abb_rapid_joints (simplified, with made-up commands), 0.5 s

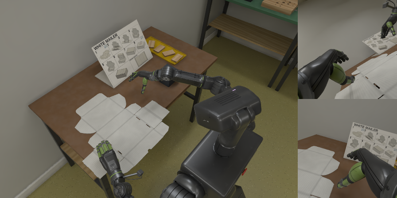R joints 58 47 -55 88 52 -42 49, 651 -211 991, 28 42 -86, 96 -8 28, 95, tips 15 -9 124, 21 100 126, 4 103 125, -12 103 122, -27 101 104. L joints -10 33 -12 121 -25 -6 57, 479 175 949, 79 -34 -52, -50 14 -85, 62, tips 15 -12 125, 21 -88 126, 4 -91 125, -12 -90 122, -27 -93 108. Torso joints 437. Base. Camera -44 455 1984, 44 -49 -76, -75 -66 0
T_ROB_R: MoveAbsJ [58.4,47.0,-55.2,88.0,52.0,-42.1,48.8], v10, fine, tool0;
T_ROB_R: g_MoveTo 94.9;
T_ROB_R: Set_thumb [14.9,-8.7,124.1];
T_ROB_R: Set_index [20.9,99.7,126.1];
T_ROB_R: Set_middle [4.0,102.6,125.2];
T_ROB_R: Set_ring [-12.4,103.4,121.6];
T_ROB_R: Set_little [-27.5,100.8,103.8];
T_ROB_L: MoveAbsJ [-10.4,33.1,-12.3,120.6,-25.0,-6.2,57.5], v10, fine, tool0;
T_ROB_L: g_MoveTo 61.9;
T_ROB_L: Set_thumb [15.3,-12.2,124.8];
T_ROB_L: Set_index [20.9,-87.5,126.1];
T_ROB_L: Set_middle [4.1,-90.6,125.3];
T_ROB_L: Set_ring [-12.4,-90.5,121.6];
T_ROB_L: Set_little [-27.3,-92.7,107.8];
Set_torso [437.4];
Set_base [0.0,0.0,0.0];

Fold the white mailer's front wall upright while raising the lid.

T_ROB_R: MoveAbsJ [64.9,40.4,-53.6,74.9,64.9,-56.3,61.1], v150, fine, tool0;
T_ROB_R: g_MoveTo 90.7;
T_ROB_R: Set_thumb [15.0,-1.7,125.2];
T_ROB_R: Set_index [20.8,101.3,125.5];
T_ROB_R: Set_middle [4.0,100.4,125.2];
T_ROB_R: Set_ring [-12.4,102.4,121.6];
T_ROB_R: Set_little [-27.5,101.8,103.8];
T_ROB_L: MoveAbsJ [-31.4,17.2,-2.9,123.2,-30.7,24.5,50.7], v300, fine, tool0;
T_ROB_L: g_MoveTo 50.9;
T_ROB_L: Set_thumb [15.4,-23.7,123.7];
T_ROB_L: Set_index [20.9,-79.4,125.9];
T_ROB_L: Set_middle [4.1,-81.6,125.3];
T_ROB_L: Set_ring [-12.4,-85.4,121.6];
T_ROB_L: Set_little [-27.5,-87.1,109.7];
Set_base [0.0,-0.1,0.0];
